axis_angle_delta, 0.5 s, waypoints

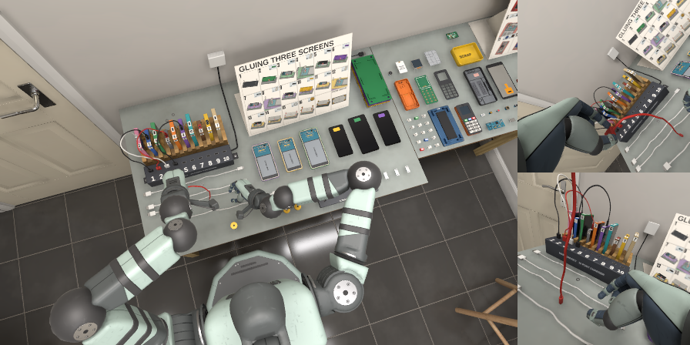R 434 -13 87, 0 53 -85, 100 0 0, 11, tips 13 22 105, 13 57 106, 5 36 63, -8 34 56. L 443 115 331, 0 7 -100, -100 0 0, 4, tips 11 -28 104, 13 -51 105, 5 -37 52, -8 -36 47. Base. Camera 189 -10 1253, 25 -9 -96, -28 -96 2

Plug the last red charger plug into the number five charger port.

right position: 0.0 0.0 0.0; gripper: 1.2; thumb: 0.0 0.0 0.0; index: 0.0 0.0 0.0; middle: 0.0 0.0 0.0; ring: 0.0 0.0 0.0
left position: 0.0 -1.4 -0.7; gripper: 0.0; thumb: 0.2 -0.9 -0.3; index: 0.1 0.9 -0.3; middle: 0.0 0.0 0.0; ring: 0.0 0.0 0.0
base: 0.0 0.0 0.0
